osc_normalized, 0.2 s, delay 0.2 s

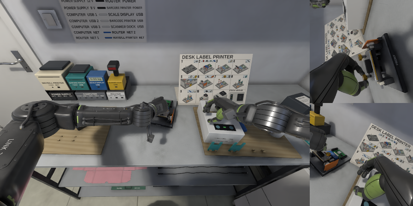R 462 -230 972, 23 26 -94, 96 8 26, 29, tips 15 25 125, 23 69 125, 6 69 125, -10 40 66, -22 39 59. L 569 -5 910, 75 25 -61, -32 95 0, 5, tips 17 -32 124, 16 -59 125, 7 -45 63, -10 -43 56, -22 -42 51. Base. Head 0 43. Camera 104 -1 1383, 73 0 -69, 0 -100 0

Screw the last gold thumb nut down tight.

[0.000, 0.000, 0.000, 0.000, 0.000, 0.000, 0.39, 0.000, 0.000, 0.000, 0.000, 0.000, 0.000, 0.000, 0.000, 0.000, 0.000, 0.000, 0.000, 0.000, 0.000, 0.000, -0.006, 0.001, -0.003, 0.000, 0.000, 0.000, 1.00, 0.000, 0.000, 0.000, 0.000, 0.000, 0.000, 0.000, 0.000, 0.000, 0.000, 0.000, 0.000, 0.000, 0.000, 0.000, 0.000, 0.000, 0.000, 0.000, 0.000]
